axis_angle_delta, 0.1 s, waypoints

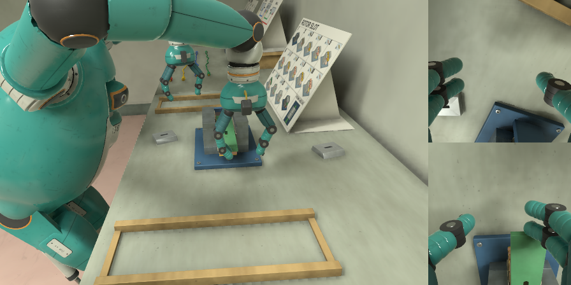R 444 -324 84, 0 0 -100, -99 11 0, 49, tips 0 -33 146, 12 32 147, -12 32 147. L 347 83 93, 0 0 -100, 97 24 0, 72, tips 0 46 145, 12 -44 147, -12 -44 147. Base. Camera 305 -941 401, 11 90 -43, 99 -15 -5

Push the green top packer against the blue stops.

right position: 0.3 2.2 0.0; rotation: 0.95 0.12 0.28 0.2; thumb: 0.0 0.0 0.0; index: 0.0 0.1 0.0; middle: 0.0 0.1 0.0
left position: 0.0 0.0 0.0; gripper: 7.3; thumb: 0.0 0.0 0.0; index: 0.0 0.0 0.0; middle: 0.0 0.0 0.0
base: 0.0 0.0 0.0
